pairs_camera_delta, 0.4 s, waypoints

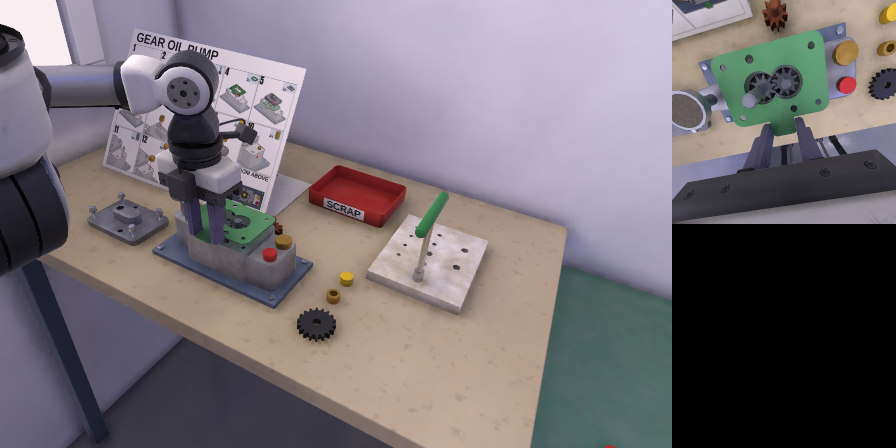R -195 10 686, -7 81 58, 88 32 -34, 31. Base. Camera 517, 7 -81 -58

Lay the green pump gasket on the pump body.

position x=-1 y=+2 z=+0 rotation rx=+1.0 ry=-0.2 rz=-0.2 grip=-3
